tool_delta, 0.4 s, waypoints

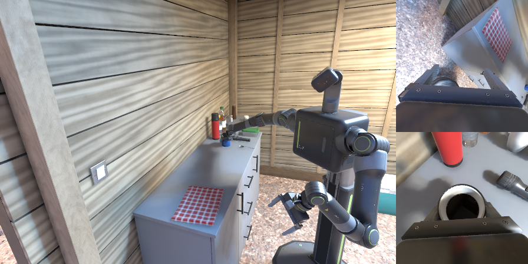R 208 783 1924, -20 74 65, 96 0 29, 84. L 294 671 754, -49 80 34, -24 -50 84, 110. Camera 830, -2 34 94, 100 6 0

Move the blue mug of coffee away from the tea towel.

R499500501500500500526 L500500500
